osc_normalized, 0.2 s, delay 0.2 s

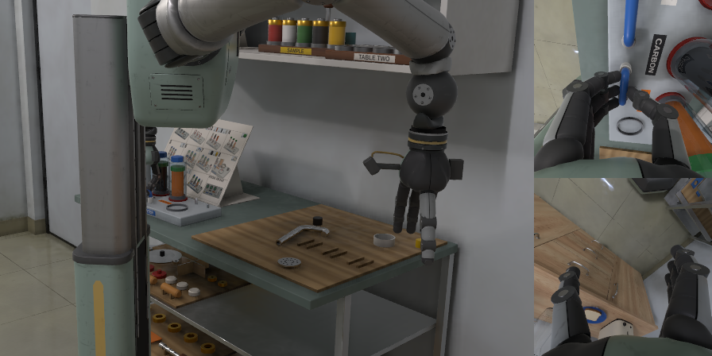R 468 -300 281, 0 0 -100, 0 100 0, 126, tips 0 -75 145, 23 74 147, 0 74 147, -23 74 147. L -218 727 73, -3 -5 -100, 66 75 -5, 6, tips 0 13 144, 23 -11 146, 0 -11 146, -23 -11 146. Base. Camera 263 -1301 614, -4 97 -23, 100 5 2

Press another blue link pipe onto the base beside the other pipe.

[0.001, -0.002, -0.001, 0.000, 0.000, 0.000, -1.00, 0.000, 0.000, 0.000, 0.000, 0.000, 0.000, 0.000, 0.000, 0.000, 0.000, 0.000, 0.000, 0.003, -0.004, -0.012, 0.000, 0.000, 0.000, 1.00, 0.000, 0.000, 0.000, 0.000, 0.000, 0.000, 0.000, 0.000, 0.000, 0.000, 0.000, 0.000, 0.000, 0.000, 0.000]
